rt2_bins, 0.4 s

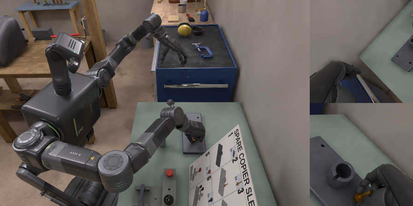R 569 130 853, -1 6 -100, 87 49 2, 5, tips 7 34 123, 19 61 125, 7 45 69, -10 42 61, -22 41 55. L 393 430 1058, 0 0 -100, -100 0 0, 96, tips 15 12 123, 21 -106 124, 4 -106 125, -13 -107 122, -28 -104 102. Base. Camera 644 -536 1617, -27 72 -64, 95 31 -6

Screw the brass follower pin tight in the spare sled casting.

0 128 128 128 128 128 128 244 127 116 130 126 139 130 128 128 128 128 128 128 128 128 128 128 128 128 128 128 128 0 128 128 128 128 128 128 128 128 128 128 128 128 128 128 128 128 128 128
